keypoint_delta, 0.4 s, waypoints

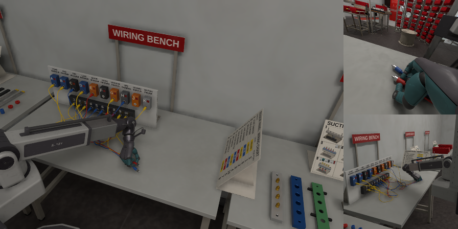R -132 1050 978, 41 90 -16, -38 0 -93, 0, tips 19 33 104, 19 60 104, 7 37 87, -8 31 78, -18 33 71. Base. Camera 1047, 4 58 81, 100 -6 0

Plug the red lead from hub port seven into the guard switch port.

R500479498501500501501500501t499503499i501496498m500497494r500499494l502499495 B500501500
